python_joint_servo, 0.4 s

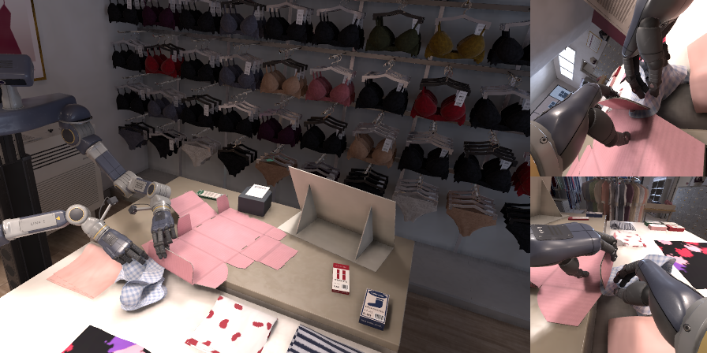R joints 29 59 -78 83 22 -52 86, 647 -35 20, 28 50 -82, 94 -30 15, 8, tips 15 52 123, 25 74 125, 6 74 125, -9 40 61, -21 39 55. L joints 8 52 -32 57 57 -44 -51, 715 14 34, 48 -20 -86, -48 76 -44, 68, tips 12 -9 124, 24 -88 126, 8 -96 125, -10 -41 65, -21 -40 59. Torso joints 517. Base. Camera 1460 -783 820, -40 82 -41, 88 46 7
right.servo_j([0.501, 1.028, -1.355, 1.447, 0.385, -0.907, 1.502])
right.gripper.move(0.008)
right.move_thumb(0.015, 0.052, 0.123)
right.move_index(0.025, 0.074, 0.125)
right.move_middle(0.006, 0.074, 0.125)
right.move_ring(-0.009, 0.040, 0.061)
right.move_little(-0.021, 0.039, 0.055)
left.servo_j([0.146, 0.908, -0.558, 0.997, 0.997, -0.773, -0.895])
left.gripper.move(0.068)
left.move_thumb(0.012, -0.009, 0.124)
left.move_index(0.024, -0.088, 0.126)
left.move_middle(0.008, -0.096, 0.125)
left.move_ring(-0.010, -0.041, 0.065)
left.move_little(-0.021, -0.040, 0.059)
torso.move(0.517)
base.move(0.000, 0.000, 0.000)

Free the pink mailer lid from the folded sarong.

right.servo_j([0.510, 1.048, -1.359, 1.490, 0.411, -0.946, 1.512])
right.gripper.move(0.000)
right.move_thumb(0.018, 0.075, 0.110)
right.move_index(0.022, 0.059, 0.122)
right.move_middle(0.005, 0.060, 0.120)
right.move_ring(-0.010, 0.041, 0.057)
right.move_little(-0.021, 0.040, 0.052)
left.servo_j([0.147, 0.900, -0.555, 0.989, 1.003, -0.765, -0.905])
left.gripper.move(0.069)
left.move_thumb(0.015, -0.005, 0.125)
left.move_index(0.024, -0.087, 0.125)
left.move_middle(0.006, -0.089, 0.125)
left.move_ring(-0.010, -0.041, 0.066)
torso.move(0.516)
